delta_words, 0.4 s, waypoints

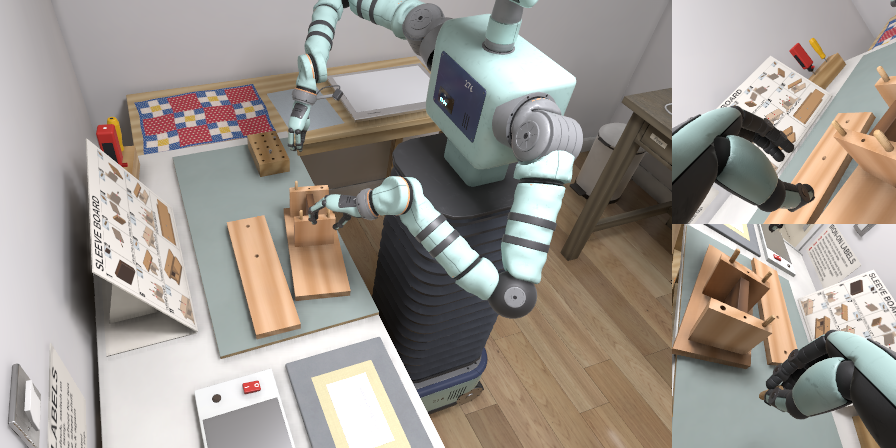R -57 838 1134, 0 100 0, -42 0 -91, 0, tips 13 34 104, 19 45 104, 5 46 105. L 18 825 840, -33 93 15, 93 35 -12, 36, tips 13 -15 105, 18 -64 106, 4 -64 105. Base. Camera 1867, 3 70 71, 100 -5 0

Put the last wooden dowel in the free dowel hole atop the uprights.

R right 46 up 3 near 64 tipaway 0t499506498i500499500m500497498 L right 0 tipaway 0 open 1t500501500i500500500m500499500 B500500499
